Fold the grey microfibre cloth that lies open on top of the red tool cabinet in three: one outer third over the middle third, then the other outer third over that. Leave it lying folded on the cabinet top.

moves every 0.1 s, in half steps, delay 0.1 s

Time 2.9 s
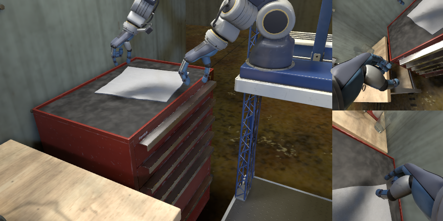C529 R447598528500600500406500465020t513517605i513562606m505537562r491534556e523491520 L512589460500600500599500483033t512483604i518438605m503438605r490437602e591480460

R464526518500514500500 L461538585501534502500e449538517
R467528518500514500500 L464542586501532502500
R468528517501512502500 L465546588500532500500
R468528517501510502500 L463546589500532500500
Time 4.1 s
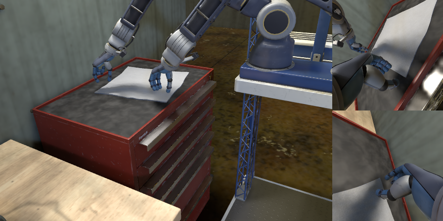C529 R425621538500600500401500487020t513517605i513562606m505537562r491534556e505517522 L488621512501600500569499428033t512483604i518438605m503438605r490437602e562517481

R488526507 L489526528
R498510504500502500500 L497510511499502503500
hold
hold
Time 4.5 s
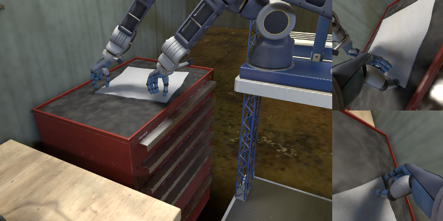C529 R424624539500600500401500488020t513517605i513562606m505537562r491534556e503520522 L486624515500600500568500427033t512483604i518438605m503438605r490437602e560521483

hold
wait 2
R506494501 L504494500
hold
hold
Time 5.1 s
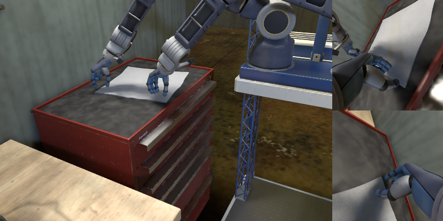C529 R424624539500600500401500488020t513517605i513562606m505537562r491534556e504520523 L487623514500600500568500427033t512483604i518438605m503438605r490437602e560521483

R503496501
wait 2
L504498502e498500489
Le496500482
Le495500477
